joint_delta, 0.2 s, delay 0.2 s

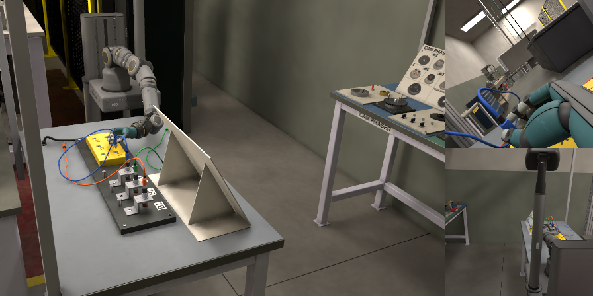R joints -13 82 -27 47 103 -62 34, 705 -177 976, 87 -49 -5, -49 -87 6, 7, tips 13 28 104, 19 48 106, 3 47 105. Torso joints 588. Base. Camera 2237 -547 1702, -80 42 -43, 45 89 5

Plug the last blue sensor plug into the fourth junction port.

R513531505463501495496493t501511497i499493498m500497499
